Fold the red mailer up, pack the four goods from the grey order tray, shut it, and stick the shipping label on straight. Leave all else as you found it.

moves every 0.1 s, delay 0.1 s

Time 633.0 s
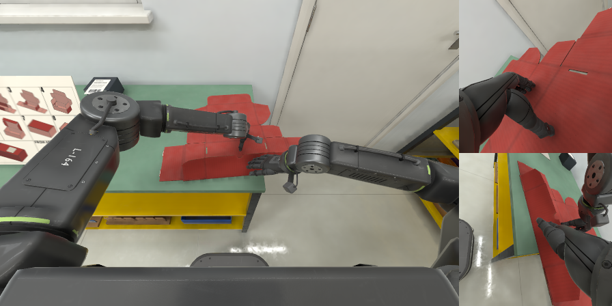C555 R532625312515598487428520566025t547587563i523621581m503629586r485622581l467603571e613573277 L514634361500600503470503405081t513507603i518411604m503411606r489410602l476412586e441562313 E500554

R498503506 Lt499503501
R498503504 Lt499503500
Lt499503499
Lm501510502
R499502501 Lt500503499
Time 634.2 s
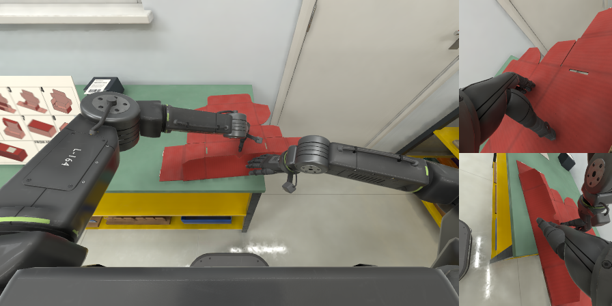C555 R532626313512599490427516567025t547587563i523621581m503629586r485622582l467603571e614574276 L514634362500600503470503405081t513512603i518411604m504412605r489410602l476412586e441562313 E500554

R503506479512500514500
R504508478513500515500 Lt500499501m500507502
R506510478512500514500 Lt500498501
R507510478510500512500 Lt500499500
R509509478508500510500 Lt500499500m500506502
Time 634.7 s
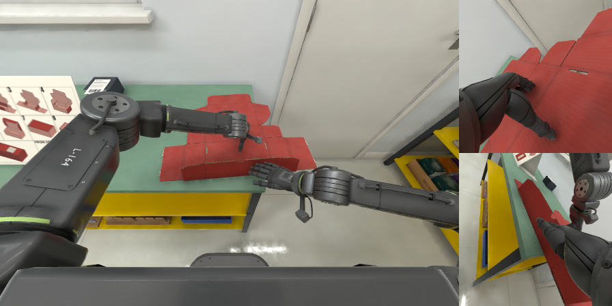C555 R533629305492599509427488567025t547587563i523621581m503629586r485623581l467603571e622573259 L514634362500600503470503405081t513511603i518411604m504412605r489410602l476412586e441562313 E500554

R511508479506500507500
R514506480504500505500r501499501
R516504482503499503500 Lm500506502
R517502485 Lt501498500
R515502488 Lm500505502
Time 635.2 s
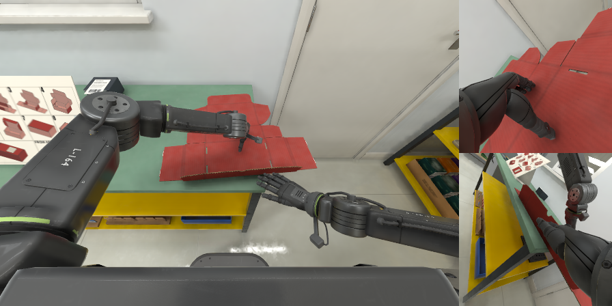C555 R538632297481597518429474566025t547587563i523621581m503629586r485622582l467603571e626567247 L514634362500600503470503405081t513510603i518411604m503411605r489410602l476412586e441562313 E500554

R512501491500500501500 Lt501497501
hold
Lt500497501
hold
Lt500497500m500505502
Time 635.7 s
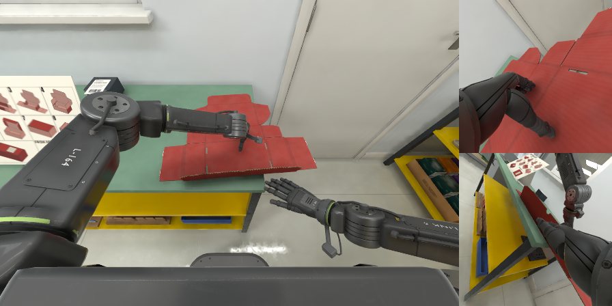C555 R543633293480596519429473565025t547587563i523621581m503629586r485622582l467603571e628561243 L514634362500600503470503405081t513509603i518411604m503411605r489410602l476412586e441562313 E500554

hold
Lt500498500m500504502
Lt500499500
hold
R499500501
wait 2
R500500501
Lm500503501
hold
R499500500
hold
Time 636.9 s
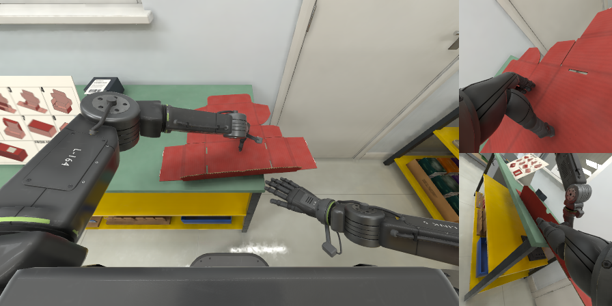C555 R543633294480596518429473565025t547587563i523621581m503629586r485622582l467603571e628562243 L514634362500600502470502405081t513508603i518411604m503411605r489410602l476412586e441562313 E500554

hold
hold
hold
Lm500503502
hold
Lm501502502
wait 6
Lm500502501
hold
Lm500501501
hold
hold
hold
hold
hold
R497500501
R494499503
R490499506499500499500
R486498508
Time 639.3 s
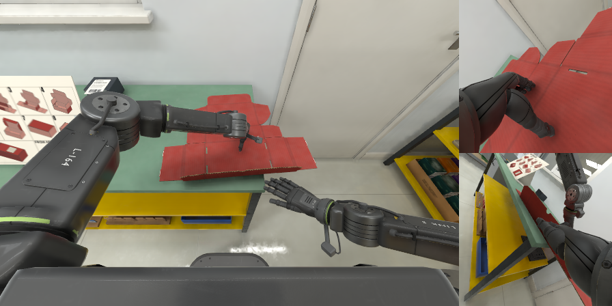C555 R542633294480596519429473565025t547587563i523621581m503629586r485622582l467603571e628562244 L514634362500600502470502405081t513507603i518411604m503411605r489410602l476412586e441562313 E500554

R484499509
R484500509499500499500
R484500508
R484499509499500499500 Lm500501502
R487497511498501497500
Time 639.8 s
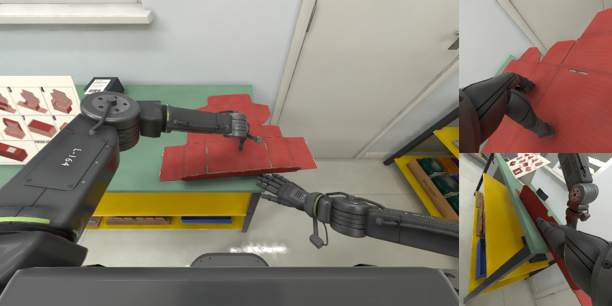C555 R536632298481597517429475566025t547587563i523621581m503629586r485622582l467603571e626569249 L514634362500600502470502405081t513507603i518411604m503411605r489410602l476412586e441562313 E500554

R490494512496500495500
R493492513494500493500
R495490514493500492500 Lm500500501
R496490515492500491500e492500528
R498489516491500490500
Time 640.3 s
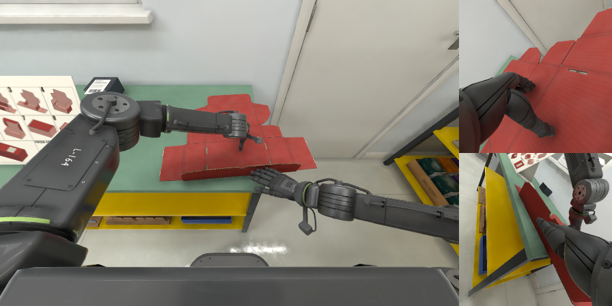C555 R533630303488599511428484567025t547587563i523621581m503629586r486621583l467603571e623573257 L514634362500600503470503405081t513507603i518411604m503411606r489410602l476412586e441562313 E500554

R498490517490500489500r499501498
R498492517490500489500r498502498
R497494518490500489500
R497496518489500488500r497502497
R496498519489500487500r497500499
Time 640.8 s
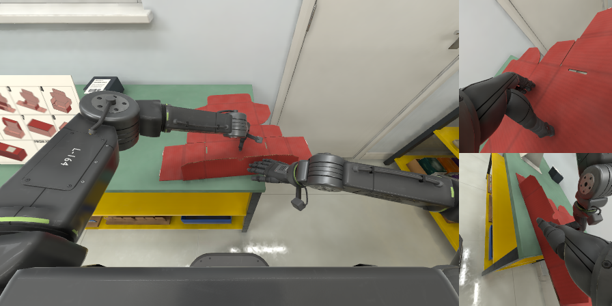C555 R532626309504600497427505568025t547587563i523621581m503629586r487621583l467603571e618573269 L514633362500600502470502405081t513507603i518411604m503410606r489410602l476412586e441561313 E500554

R496500519488500487500r497500499
R496504518490500488500r497502498 Lm500501500
R497507516491500490500
R497510513493501492500 Lt501500500
R498512511494501494500r495502497e487500516
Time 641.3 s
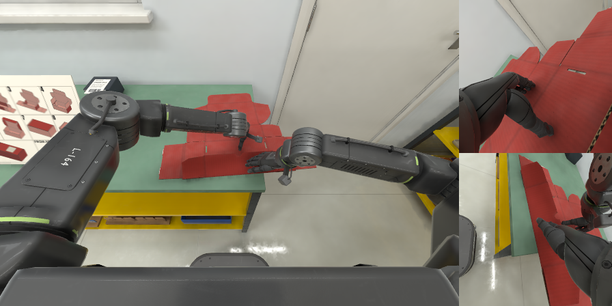C555 R532626316520597483428526565025t547587563i523621581m504630585r488622582l467603571e610573282 L514633362500600502470502404081t511506603i518411604m503408605r489410602l476412586e441561313 E500554

Rr494500499 Lt504501500m501505501
Lm502507502
Rm497496504r493499500 Lt505501500
Rm497496505 Lt506501500m502509502
R500509504494502495500m497495506r492499500 Lm502510502
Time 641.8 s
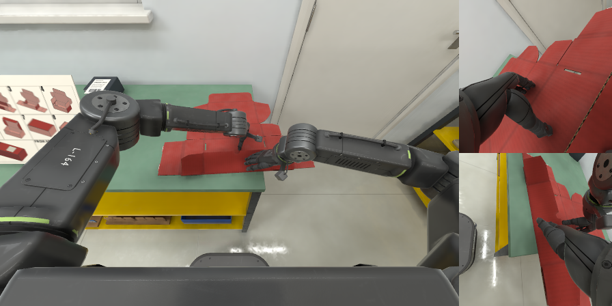C555 R531626318521596483428527564026t547587563i523621581m505631582r488623580l467603571e608573285 L513633362499600501470501405081t511506603i518411604m503406604r489410602l476412586e441561314 E500554

Rm497496505r492500499 Lt506501500
Rm496495506r491500499 Lm502511502
R500509504 Lm501512502
Rm496494507r490500500
Rm496494506 Lm501512503
R499507502496502497500r490499501 Lm501513503
R499505501498502500500m496494507r490498502
R499503497502502504500m497493508r490497502 Lt501500500
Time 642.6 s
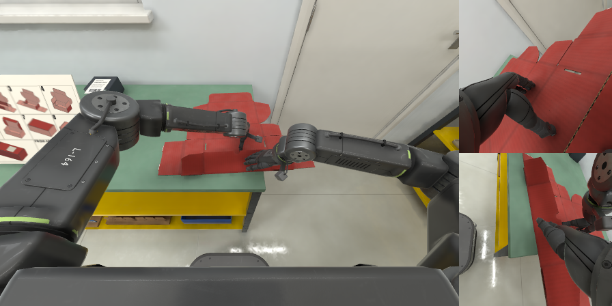C555 R531626318521596483428527564025t547587563i523621581m503630584r486622581l467603571e608573285 L514633362500600502470502405081t516507603i518411604m504408605r489410602l476412586e441561314 E500554

R500501493506502508500m498493507r491498502 Lt500499500m500513502
R501500488509502511500 Lm500513502
R502500484510502513500m501501499 Lt499498500
R502502480511502514500m502505495r498499500 Lt498498501
R502505478512501514500m503505495r496496503 Lm500512503
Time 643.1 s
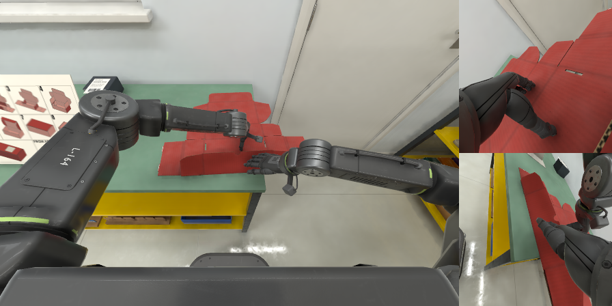C555 R530626313506600495426508567023t547587563i523621581m501624590r478621583l467603571e614573276 L514633361500600502470502405081t516508603i518411604m504410605r489410602l476412586e441561313 E500554

R503508477513501514500r501500499 Lt497498501
R505511478512501514500r498502497
R509511479510500512500m500501499r500504495 Lt497499500
R513509480508500509500r502504496 Lm500512502
R516507481505500507500r506504496 Lt497499500
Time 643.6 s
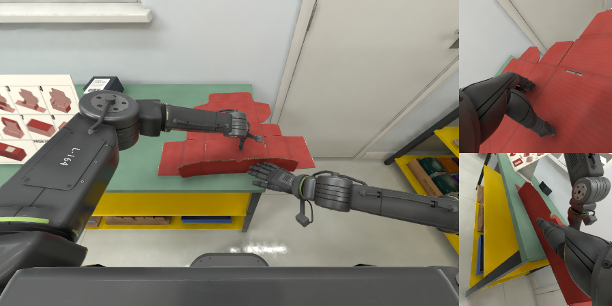C555 R532629305487598513428482567025t547587563i523621581m504629586r478618585l467603571e622573259 L514633362500600502470502404081t514507603i518411604m503410605r489410602l476412586e441561313 E500554

R518505483504500505500r507503497
R519502485r505503497 Lt497499500
R520500489r502502498
R521499491r500503496
R522500492500500500500r500502497
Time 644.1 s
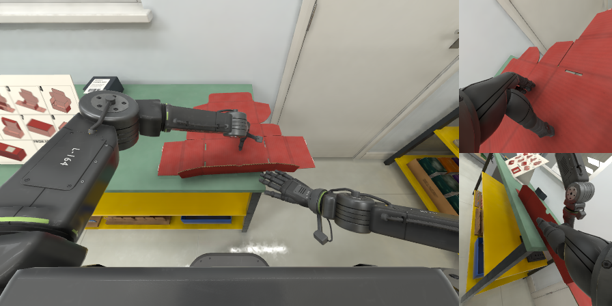C555 R540630299481597518429474566025t547587563i523621581m504629585r485622582l467603571e626565248 L514633362500600502470502405081t513507603i518411604m503410605r489410602l476412586e441561313 E500554

R519500493
R516500495r500502498 Lm500511502
R510499497
R505499498500500500500 Lt499499500
R501500499
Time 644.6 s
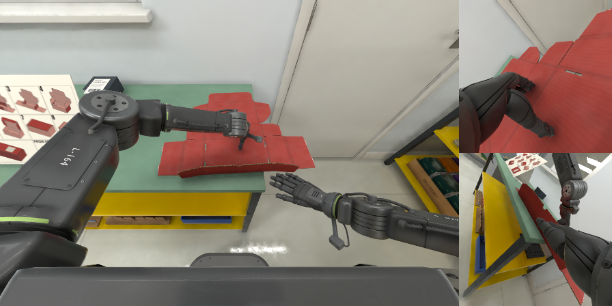C555 R547630297481597518429474566025t547587563i523621581m504629585r485623581l467603571e628558242 L514633362500600502470502405081t512507603i518411604m503410605r489410602l476412586e441561313 E500554

hold
hold
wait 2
Rt506497500m500498502l500499501
Rt502498500m500495506r502495506l502499502 Lt500499500m501511501
Rl503499502
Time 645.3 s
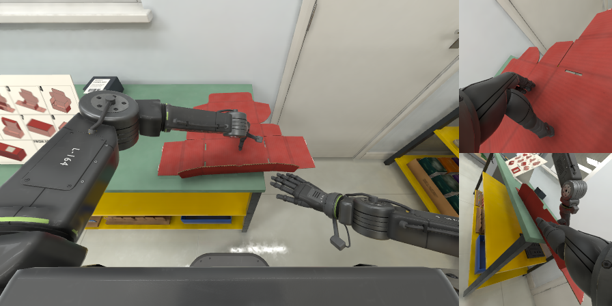C555 R547630296481597518429474566025t549586563i523621581m504628586r485623581l467603572e628557242 L514633362500600502470502405081t513507603i518411604m503411605r489410602l476412586e441561313 E500554

Rt503497501m499495505l502499502
Rt501498501m499494505r500495505l498496504
Rt501498500m498494505r497495505l497495505 Lm500511502
Rt501498500m497494505r496494505l497495504
Rm499494505r496494505l497495504
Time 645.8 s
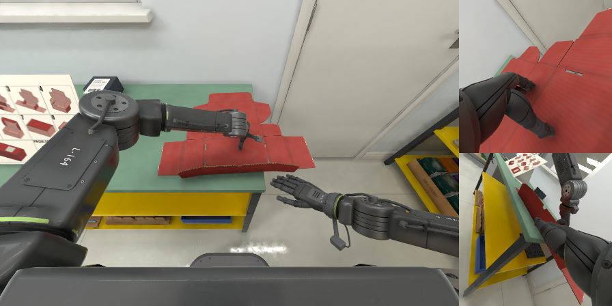C555 R547630296481597518429474566024t550583564i523621581m502619595r485615590l467599577e628557242 L514633362500600502470502405081t513508603i518411604m504410605r489410602l476412586e441561313 E500554

Rt501498499m501494504r497494505l497495504
Rt501498499m502494504r498494504l497495504 Lm500511503
Rt501497500m502494504r499494504l497494504
Rt500496502m501493504r500494504l498494503
Rt499495504m500493504r501494504l498494503
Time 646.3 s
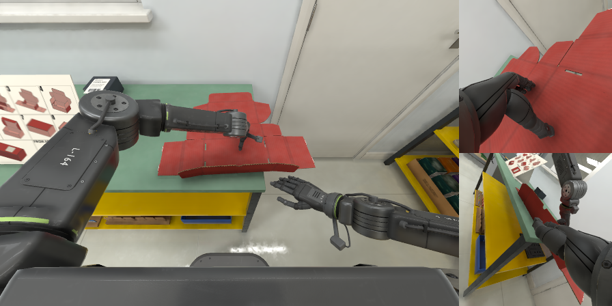C555 R547630296481597518429474566023t552580563i523621581m503610602r481606597l462591583e628557242 L514633362500600502470502405081t513507603i518411604m503410605r489410602l476412586e441561313 E500554

Rt498495504m500493503r501494504l498494503
Rt498495503m500493503r501494503l498494503
Rt500495503m500493503r501494503l499494503 Lt500499500
Rt501495503m500493503r501493503l500494502
Rt502495503m500493502r501493503l501495502
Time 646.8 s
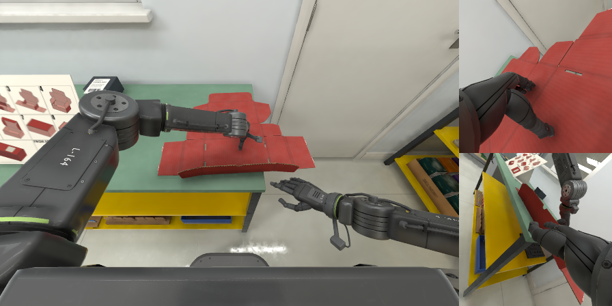C555 R547630296481597518429474566024t550573568i523621581m503599607r483596602l460581587e628557242 L514633362500600502470502405081t513507603i518411604m503410605r489410602l476412586e441561313 E500554

Rt502495502m500493502r501493503l502495502
Rt503496502m500493502r501493502l502495502 Lm500511502
Rt502496502m500493502r501493502l502495502
Rm500493501r501493502l502495502
Rm500493501r501493502l502495501 Lt501499501
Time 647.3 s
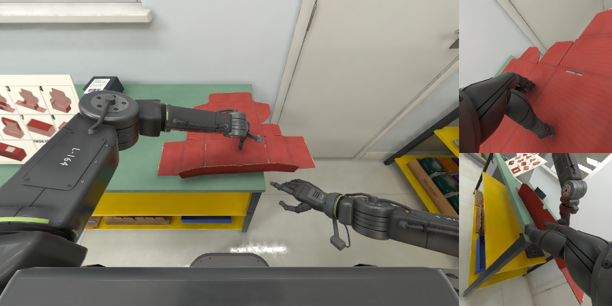C555 R547630296481597518429474566025t553566572i523621581m503588610r484585606l462574590e628557242 L514633362500600502470502405081t513507603i518411604m503410605r489410602l476412586e441561313 E500554

Rm500493501r501493501l502495501
Rt499500500m500493501r501493501l502494501
Rm500493501r501493501l502494501 Lt501499500
Rm500493500r501493501l502494501
Rm500493500r501493500l502494500
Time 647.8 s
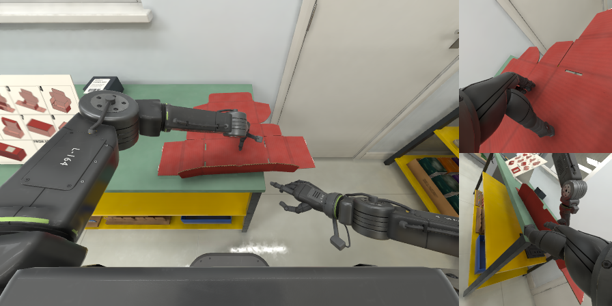C555 R547630296481597518429474566021t552565572i523621581m503578611r486575608l466565592e628557242 L514633362500600502470502405081t513507603i518411604m503411605r489410602l476412586e441561313 E500554

Rm500493500r501493500l502494500 Lm500510502
Rm500493500r501493500l502494500
Rm500493499r501493500l502494500
Rm500493499r501493499l502495500
Rt500499500m500493499r501493499l502495499
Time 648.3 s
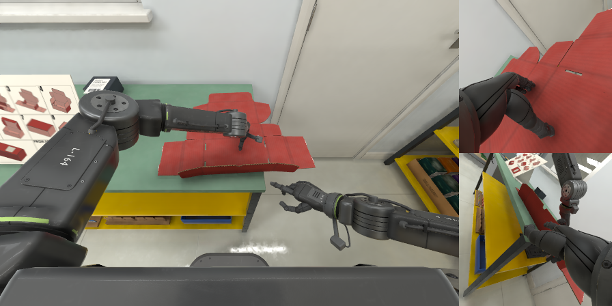C555 R547630296481597518429474566016t552565572i523621581m503567611r487564608l469556592e628557242 L514633362500600502470502405081t513507603i518411604m503410605r489410602l476412586e441561313 E500554

Rm500493499r501493499l502495499
Rm500493499r501493499l502495499
Rt499499501m501493498r501493499l501495499
Rt498499501m501493498r501493498l500495498
Rm500493498r501493498l500495498
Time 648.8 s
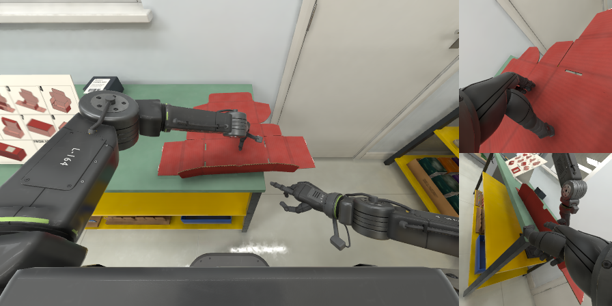C555 R547630296481597518429474566011t552564573i523621581m504556609r489553606l471548591e628557242 L514633362500600502470502405081t513507603i518411604m503410605r489410602l476412586e441561313 E500554

Rm500493498r501493498l500496498
Rt499500500m500493497r501494498l500496498 Lm500510501
Rm500494497r501494497l500496498
Rt500500499m500494497r501494497l501496498
Rt500501500m500494497r501494497l502496498
